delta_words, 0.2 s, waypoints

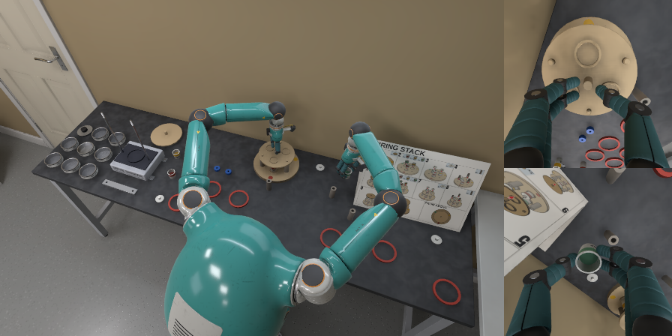R 349 1060 812, 0 100 0, -88 0 -48, 26, tips 0 -22 146, 12 20 146, -12 21 146. L 59 1077 970, 1 100 5, 11 5 -99, 23, tips 0 20 145, 12 -20 147, -12 -21 146. Base. Camera 1200, -4 78 62, 100 5 0

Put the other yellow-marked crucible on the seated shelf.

R right 0 close 15t500507498i500495499m500495499 L left 33 up 16 away 6 ccw 2 open 24t500513500i500488500m500489500 B500500500
